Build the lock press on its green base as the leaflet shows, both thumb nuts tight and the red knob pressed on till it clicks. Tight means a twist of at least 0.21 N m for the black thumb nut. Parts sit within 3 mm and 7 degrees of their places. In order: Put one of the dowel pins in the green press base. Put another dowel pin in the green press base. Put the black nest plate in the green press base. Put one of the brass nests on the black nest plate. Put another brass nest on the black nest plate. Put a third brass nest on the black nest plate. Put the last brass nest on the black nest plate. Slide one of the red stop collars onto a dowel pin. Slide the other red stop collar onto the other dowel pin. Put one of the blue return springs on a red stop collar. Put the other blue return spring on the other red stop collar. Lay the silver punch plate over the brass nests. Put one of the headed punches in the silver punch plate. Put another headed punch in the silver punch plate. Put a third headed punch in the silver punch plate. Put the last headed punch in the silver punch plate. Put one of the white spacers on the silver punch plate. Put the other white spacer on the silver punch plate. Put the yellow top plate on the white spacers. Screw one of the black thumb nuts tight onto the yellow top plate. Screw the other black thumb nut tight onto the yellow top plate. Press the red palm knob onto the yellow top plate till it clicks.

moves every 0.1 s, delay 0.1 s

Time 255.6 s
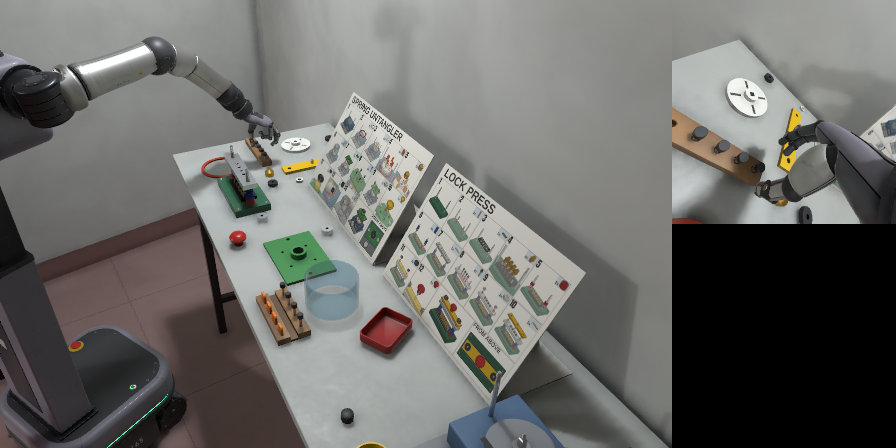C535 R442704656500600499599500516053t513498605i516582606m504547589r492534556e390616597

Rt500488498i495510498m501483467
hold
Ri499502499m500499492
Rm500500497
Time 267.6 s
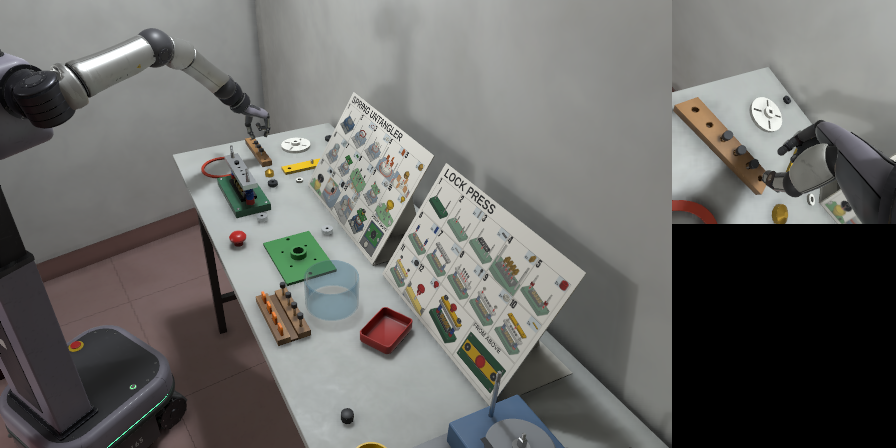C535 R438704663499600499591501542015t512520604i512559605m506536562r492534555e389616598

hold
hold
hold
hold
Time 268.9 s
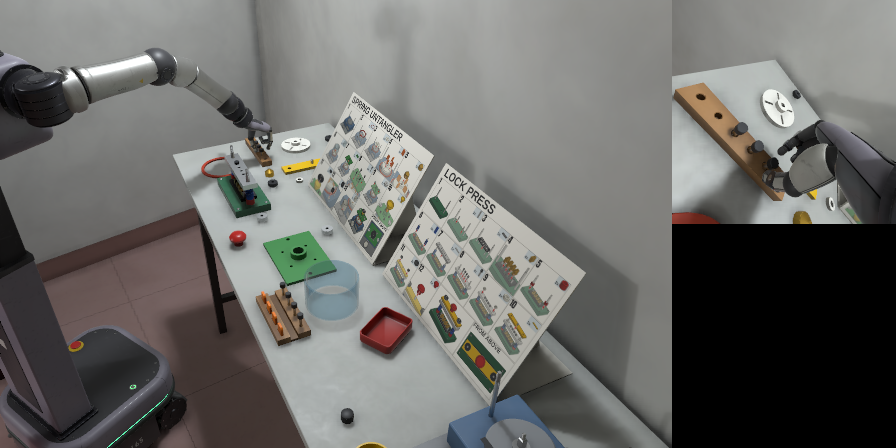C535 R439713663500600500591500541015t512520604i512559605m506536562r492534555e389624599

hold
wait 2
Rt500505500i500495500
hold
Ri500495500
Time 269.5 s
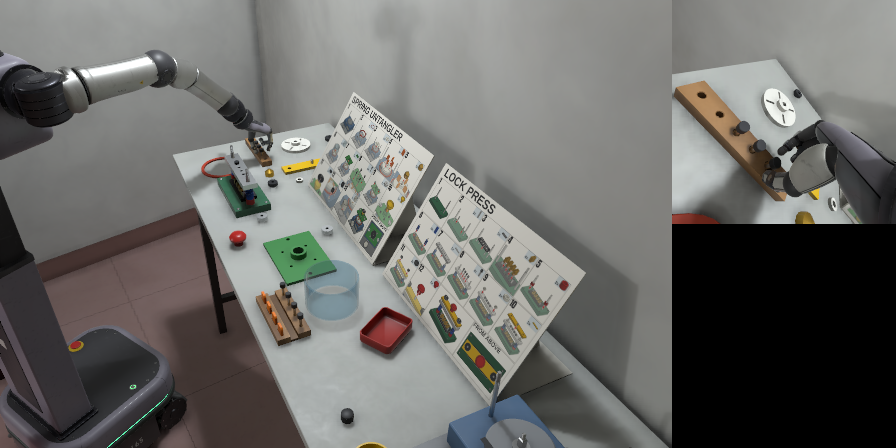C535 R439713663500600500591499541010t513523604i512556605m506536562r492534555e389625599

Rt500504500i501495500
Rt500504500i501495500
Rt500504500i501495500
Rt500504500i500495500
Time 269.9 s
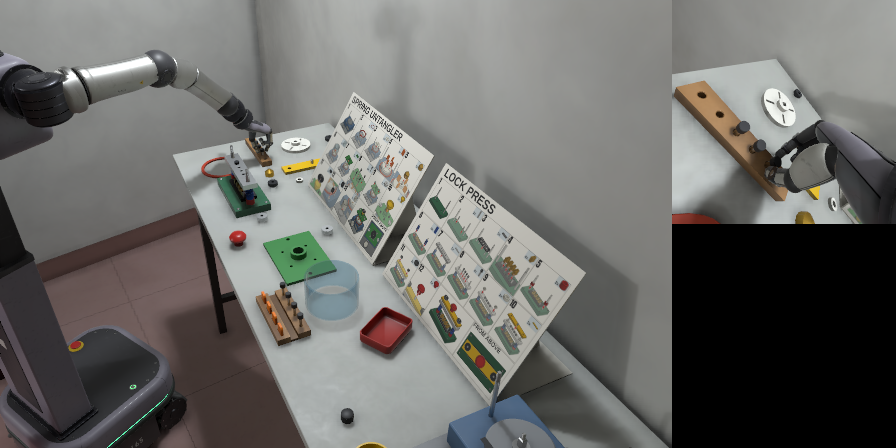C535 R439713663500600500591499541005t513527605i513552606m506536562r492534555e389625599

Rt500502499i500497499
Rt501505498i501494498m500500498r500500498
Rm500500497
Rt501508498i501493498r500500497
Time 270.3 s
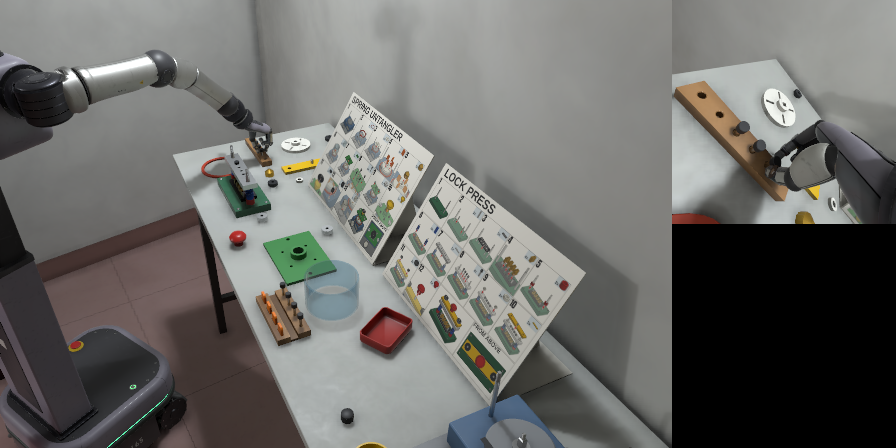C535 R439713663500600500591499541003t513527604i513550605m506537561r492534555e389625599

Rm500500497
Rm500500497r500500498
Rr500500498
hold
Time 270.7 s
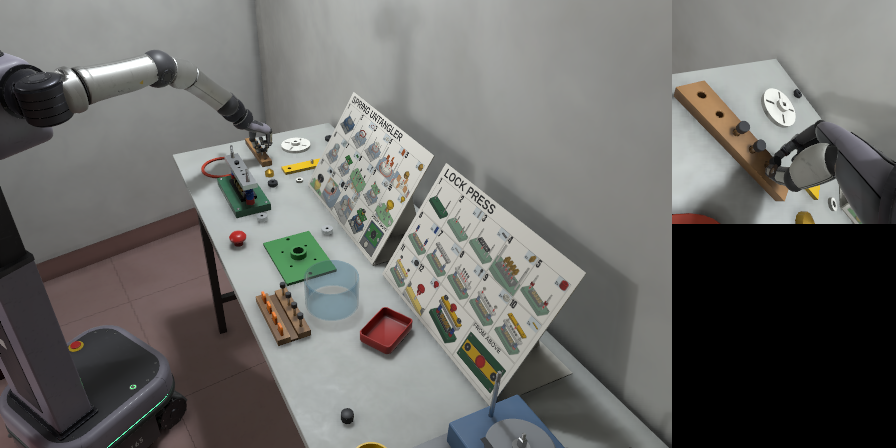C535 R439713663500600500591499541003t513528604i513550606m506537557r492534551e389625599

Rt500505499i501494499r500501499
R499497500
R499496500
R499491499
R499484499
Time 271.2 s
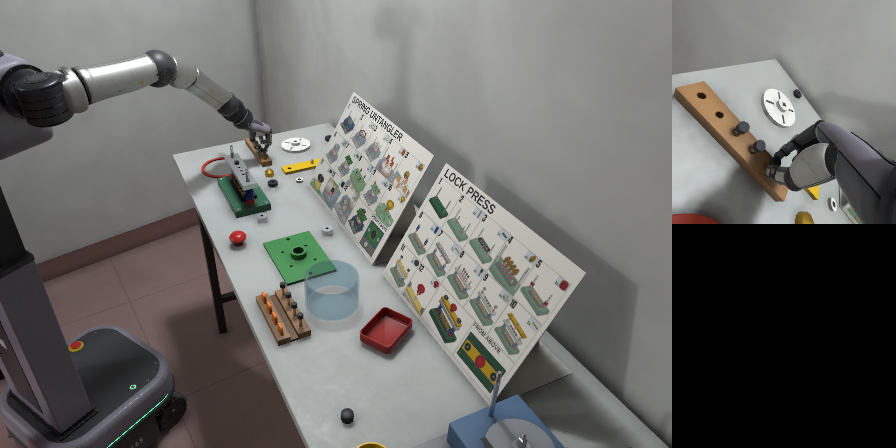C535 R439713663500600500591499541003t513527605i513550606m506537557r492535551e389624599

R499477499
R499471500e500475499
R498474500
R498482500
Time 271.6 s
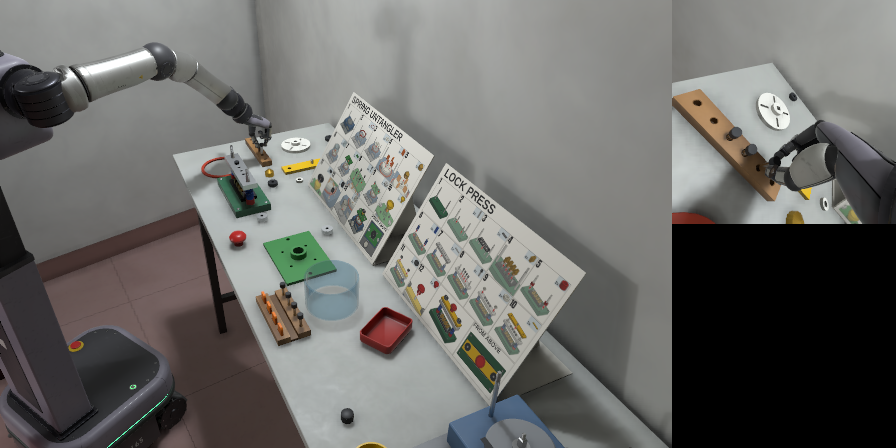C535 R439706663501600501591499542003t513527605i513550606m506537557r492535551e389617598

hold
hold
hold
hold
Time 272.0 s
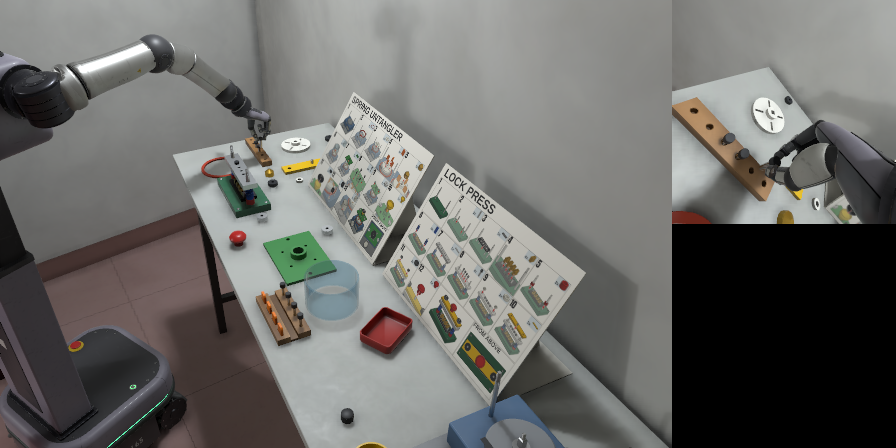C535 R439703663500600500591499541003t513527605i513550606m506537557r492535551e389615598

R499484500
R499468497
R497455486
R494453470
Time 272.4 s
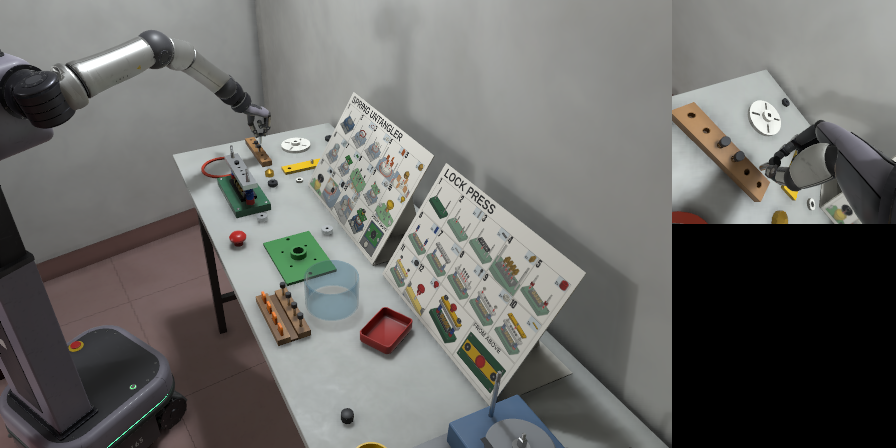C535 R439694661501600501591499542003t513527605i513550606m506537557r492535551e389609596

R490462454501500499500e490436481
R488473441502500499500
R488482432
R487487427501501500500e491454472
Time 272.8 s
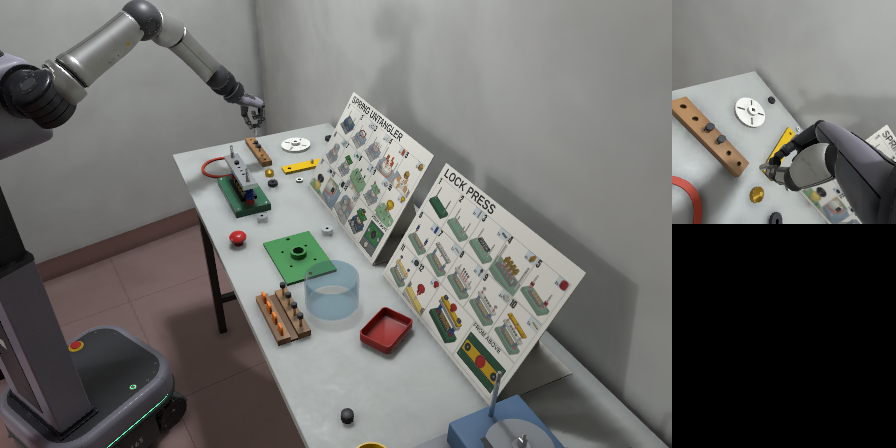C535 R436686646502600503591497542003t513527605i513550606m506537557r492535551e385589591

R487488425501501500500t500507499i501494498
R486489426t500507498
R486490428502500500500i501493497r500500499
R486494433502500499500
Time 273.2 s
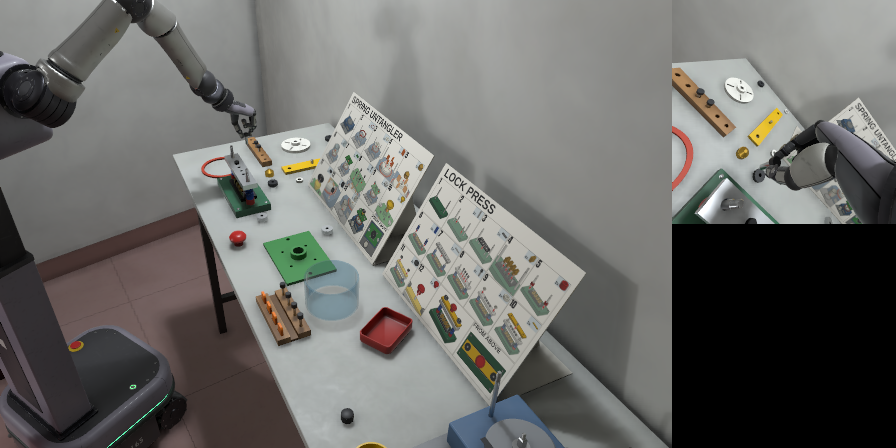C535 R433682623503600504591496541003t512527605i513550606m506537557r492535550e389578574

R488509450t501507498m500500499
R491523469
R495525486t501506499i501495499
hold
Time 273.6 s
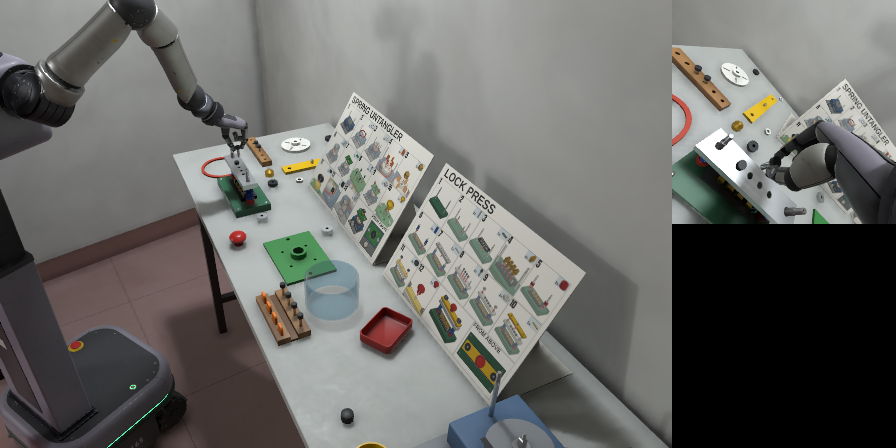C535 R430688609503600505591495541003t512527605i513550606m506537556r492535550e397580560

Rm500500501r500500501
hold
hold
hold
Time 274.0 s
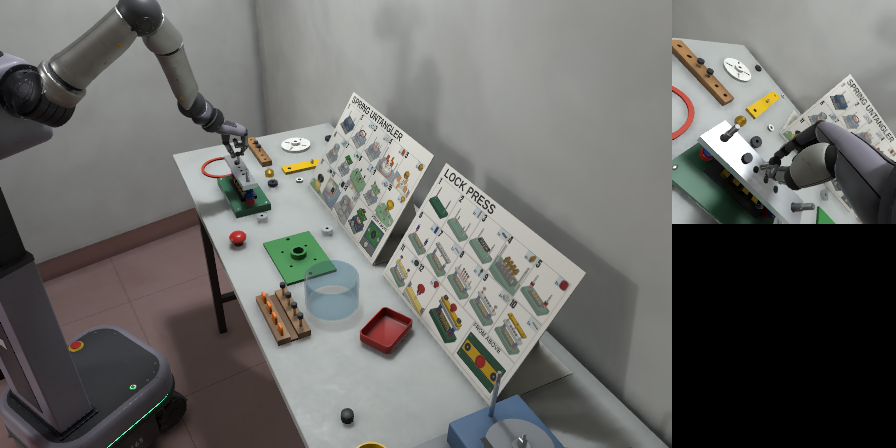C535 R430689609503600505591495541003t512527605i513550606m506537557r492535551e398582560

hold
R499499500501500500500
hold
hold
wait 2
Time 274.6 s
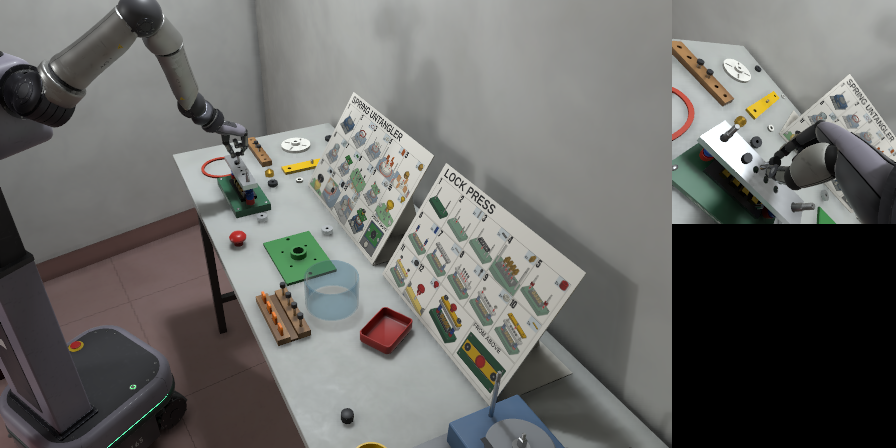C535 R430688609503600506591495541003t512527605i513550606m506537557r492535551e398582559

hold
hold
R499500501
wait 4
R498502500499500501500
R498504501499500502500
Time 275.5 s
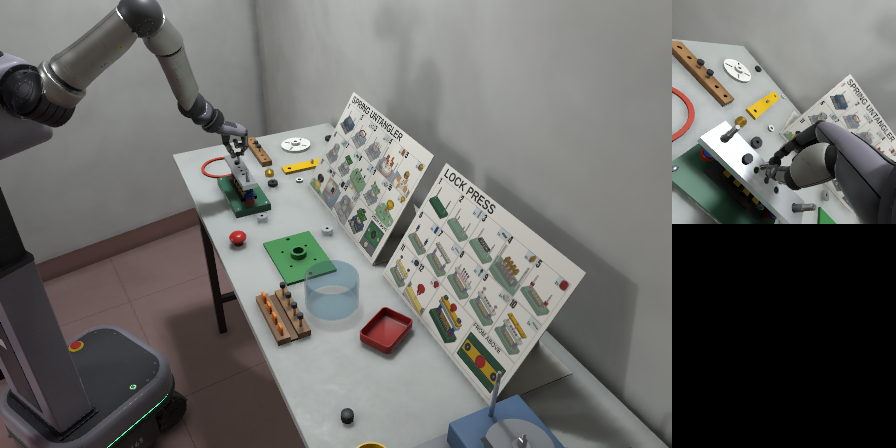C535 R430689609503600506591495541003t512527605i513550606m506537557r492535551e398582560

R498506501499500503500
R499506502499499503500
R499507501
R499507500
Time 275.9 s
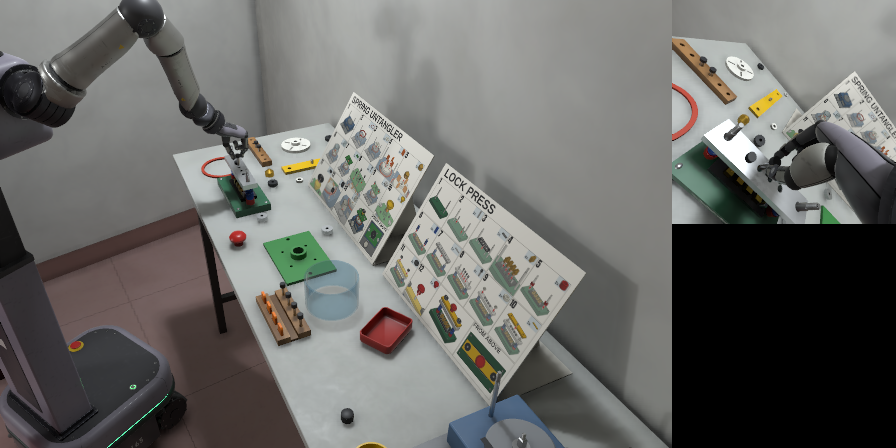C535 R430691610500600505591498541003t512527605i513550606m506537557r492535551e398583561

R499507500
R499507500
R499507500
R499507500
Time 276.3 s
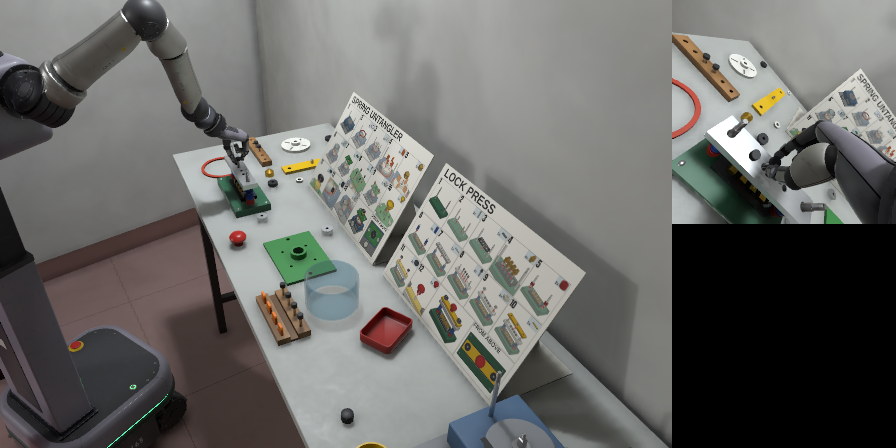C535 R430693610500600505591499542003t512528605i513550606m506537557r492535551e400585562

R499507500t502506498
R499507500
R499507500
R499507500
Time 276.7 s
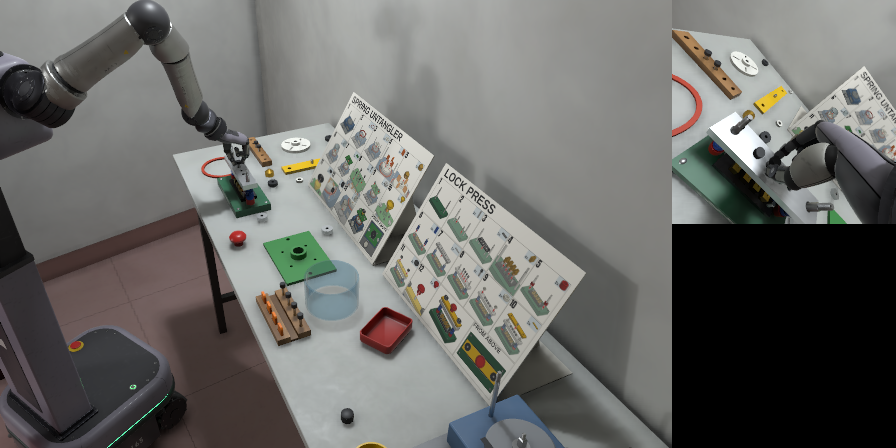C535 R430696610500600505591498542003t513528605i513550606m506537557r492535551e401587562

R499506500
hold
R499499500
hold
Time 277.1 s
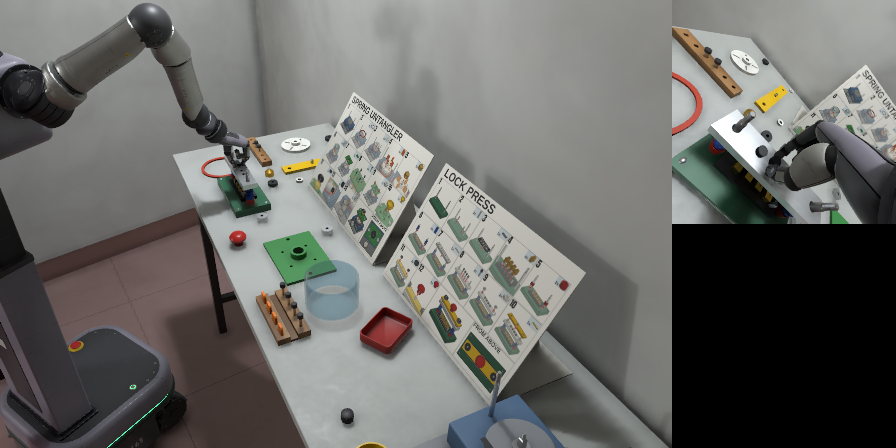C535 R430697610500600505591498542003t513528605i513550606m506537557r492535551e402588562

hold
hold
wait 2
R498499501t500504499i500496499
Rt500501500i500499500
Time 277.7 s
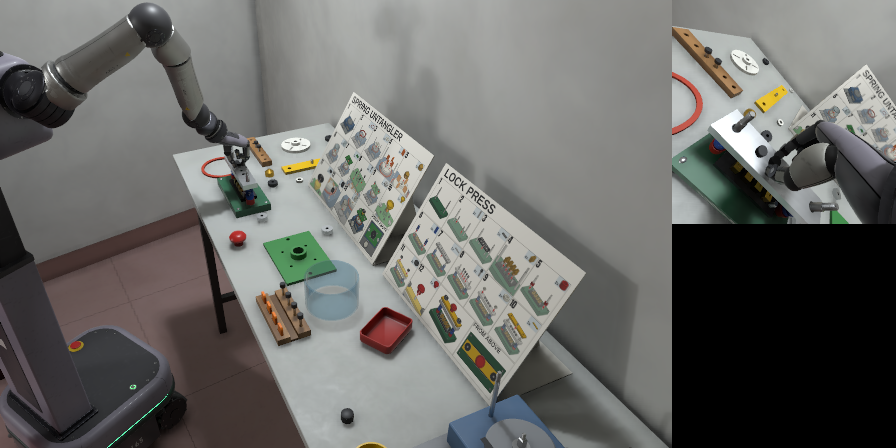C535 R430697609500600505591498542003t513528605i514550606m506537557r492535551e401588562

Rt500499500i500501500
Rt500497500i500502500
Rt500496500i500503500
R499500500t501495500i500507500
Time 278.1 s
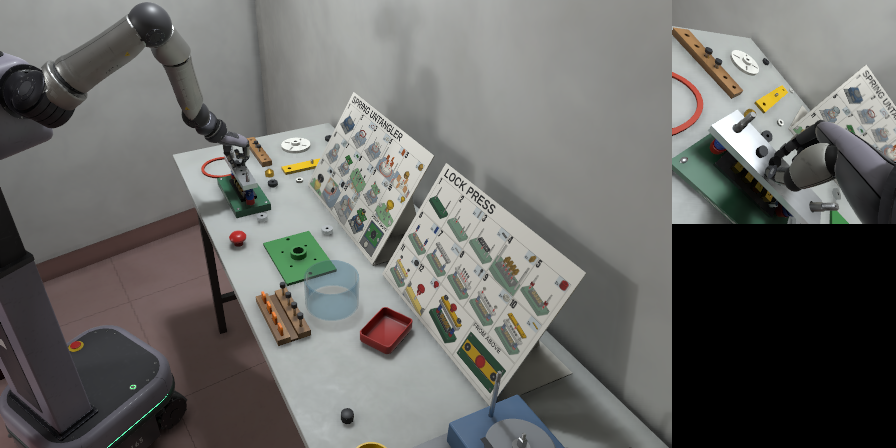C535 R430697610500600505591498542006t513525605i513552606m506537557r492535551e401588562

Rt500495500i500507500m500500502r500499502
Rm500499503r500499504
Ri499504499
Ri499502499m499500504r500500503
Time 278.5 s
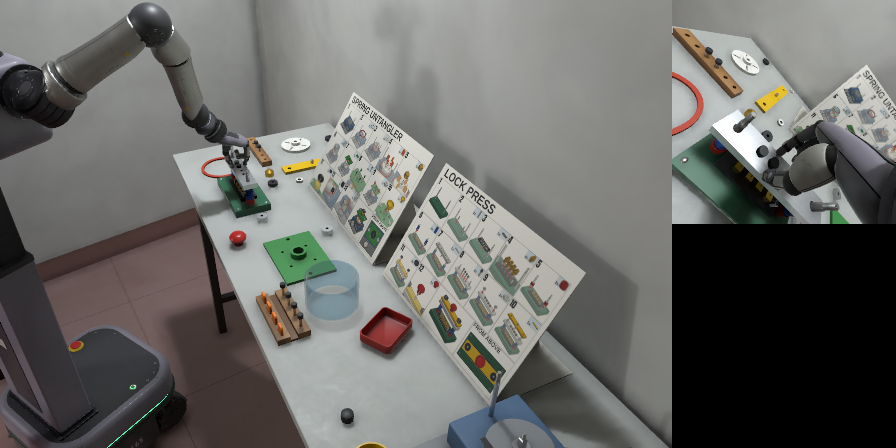C535 R430697610500600505591498542014t513520605i513559606m506536559r492534554e401588562

Ri499500500
Ri500499500m500500502
Rm500501501
hold
R499496501499501500500
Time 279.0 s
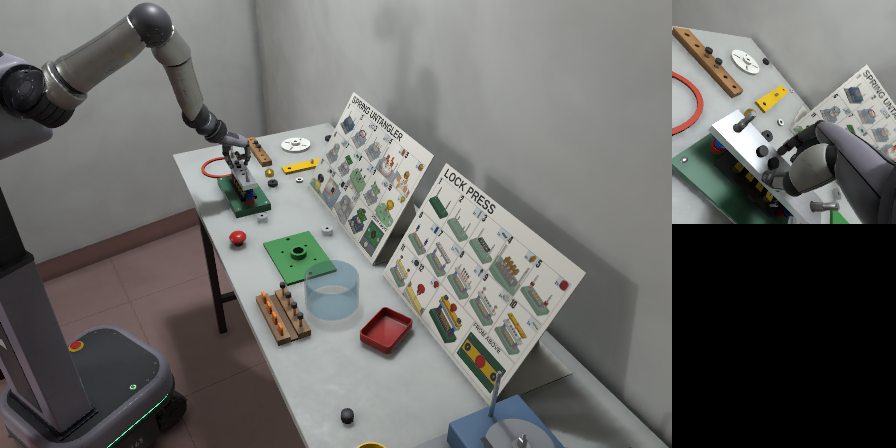C535 R430697610500600505591498542015t513520605i513559605m505537562r492534555e401588562

R497486502
R494474507497503499500
R487465515494506498500
R481461523491509498500
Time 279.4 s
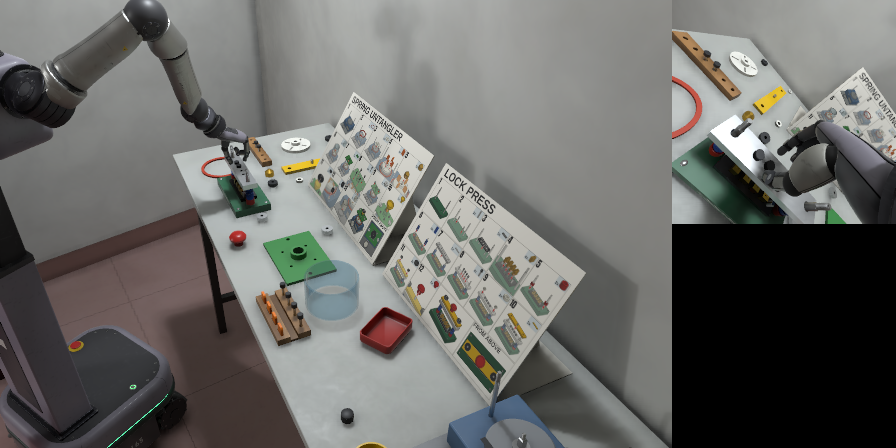C535 R429691611500600502592499539015t513520605i513559605m505537562r492534555e396582566

R478463526490510497500e437467555
R480469523492509498500e443477545
R487481515495506499500
R494490507
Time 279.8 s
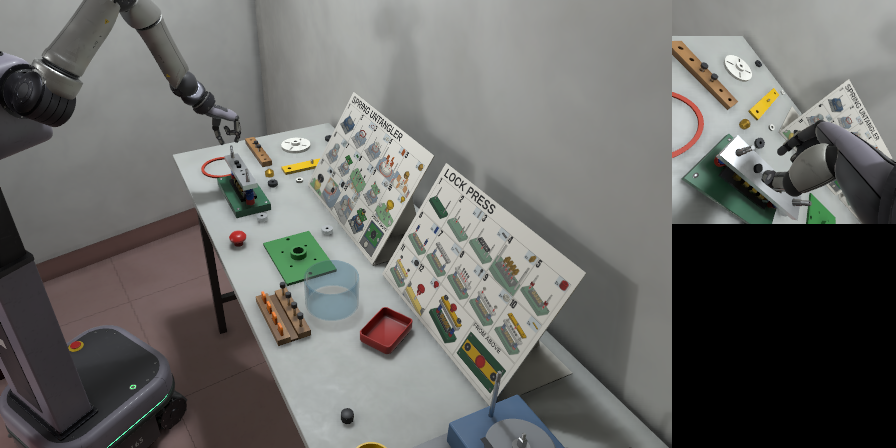C535 R423681618503600492595500530015t513520605i513559605m505537562r492534555e378573581

hold
hold
hold
hold
B503505500
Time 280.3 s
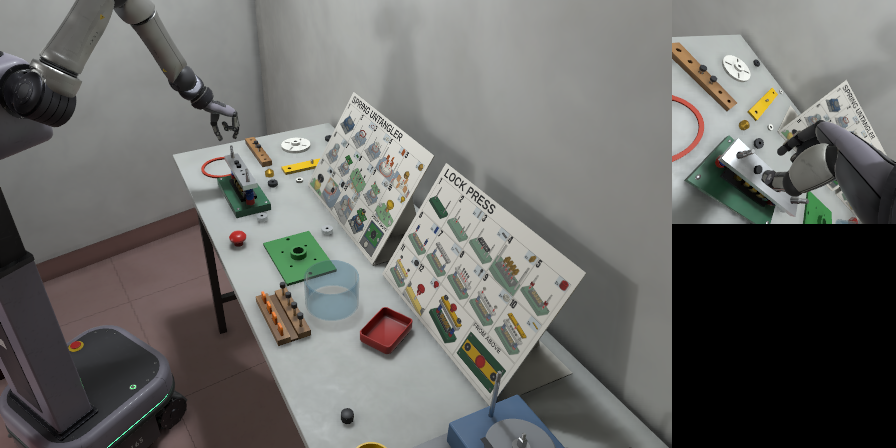C535 R422680619502600492596500529015t513520605i513559605m505537562r492534555e377573582

B510516500
B519530500
B526541500
R497500505 B529545500
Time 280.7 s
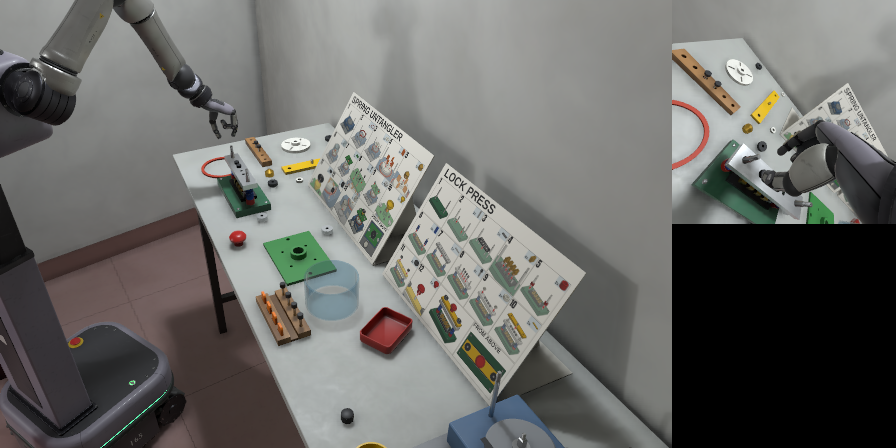C535 R418680629502600492596500529015t513520605i513559605m505537562r492534555e372573594

B528544500
B523536500
B515524500
hold
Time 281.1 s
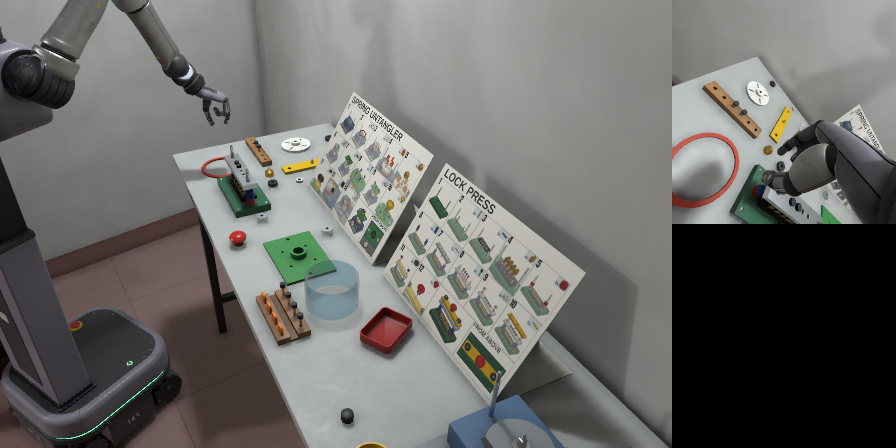C535 R411680648502600491596500529015t513520605i513559605m505537562r492534555e365573610

hold
hold
hold
hold
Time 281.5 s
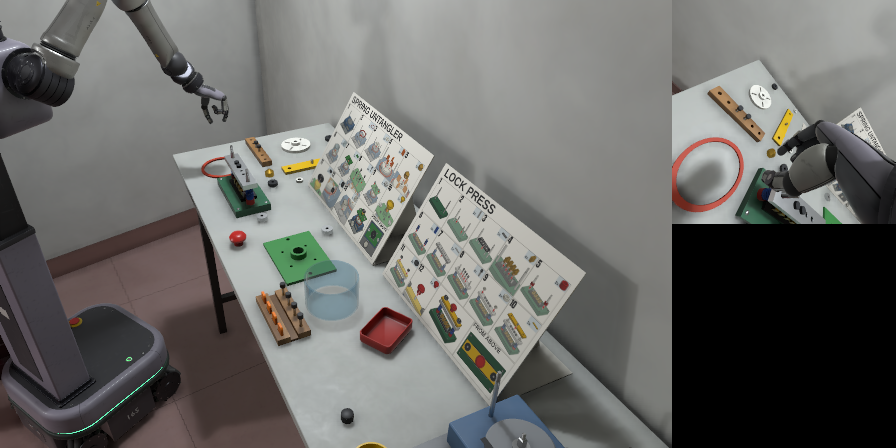C535 R411680646502600492596500529015t513520605i513559605m505537562r492534555e365573610

hold
hold
hold
hold
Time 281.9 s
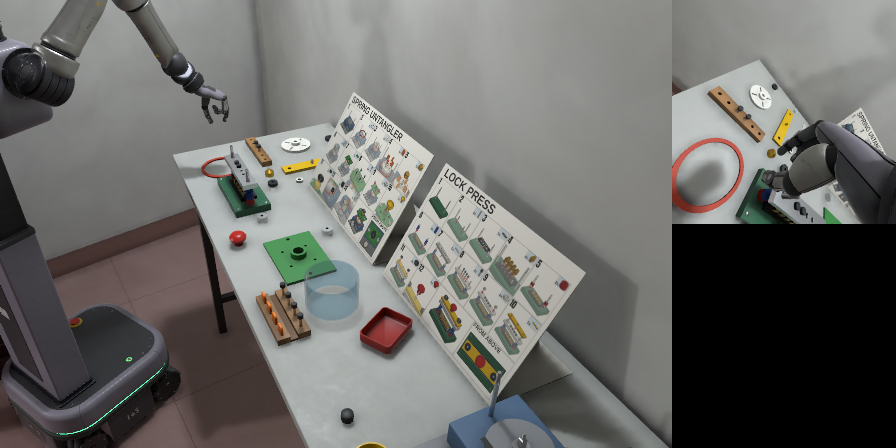C535 R411680647502600492596500529015t513520605i513559605m505537562r492534555e365573610

hold
R507505508499501500500
R516512516498503499500
R527521526496504499500
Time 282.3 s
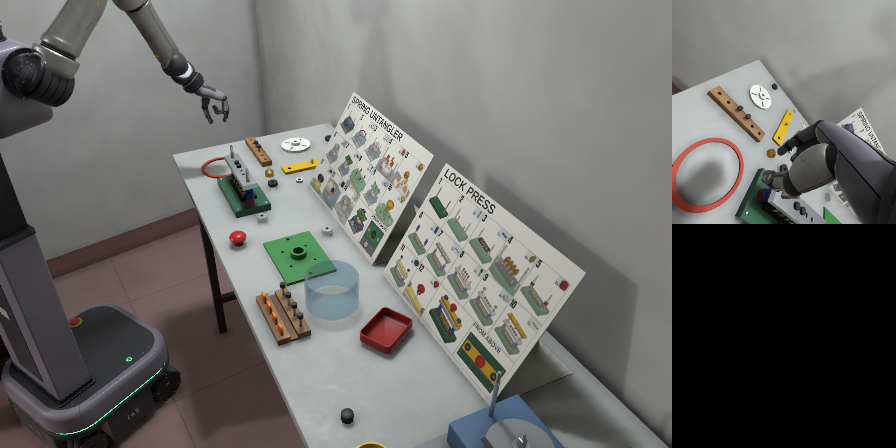C535 R412681648502600491596501529015t513520605i513559605m505537562r492534555e366575612

R534526534495505498500
R538529538494506498500
R540530539494506498500
R540530538495506498500
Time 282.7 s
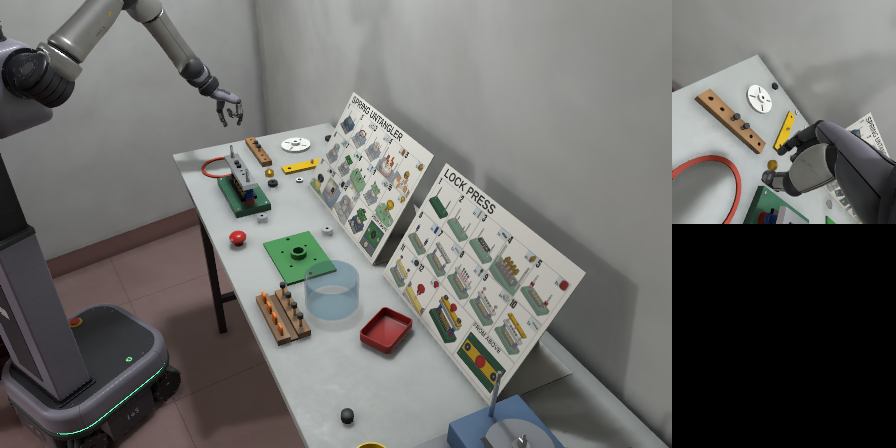C535 R423689658503599485597500523015t513520605i513559605m505537562r492534555e373589620

R538531536495506498500
R529533527496505499500
R518533517
R508524508
